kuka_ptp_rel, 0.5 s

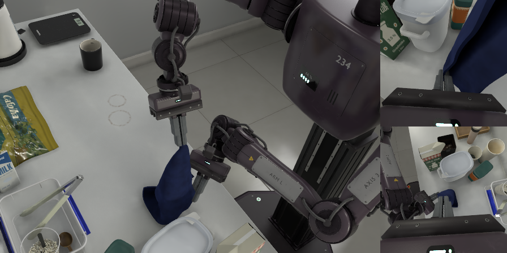R joints 105 50 -92 113 -70 19 77, 461 -94 287, 6 42 -91, 99 -14 0, 2. L joints 38 5 -85 92 -18 -105 123, 422 -62 54, 63 30 -72, 43 -90 0, 2. Torso joints 765. Camera 811 389 979, -42 -54 -73, -83 55 7

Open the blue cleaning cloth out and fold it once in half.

R: PTP_REL {A1 0.94, A2 3.39, A3 0.21, A4 -0.17, A5 -1.33, A6 1.17, A7 -4.41}
R: GRIP(0.0)
L: PTP_REL {A1 0.92, A2 2.45, A3 2.95, A4 5.33, A5 -8.37, A6 2.44, A7 -0.42}
L: GRIP(0.0)
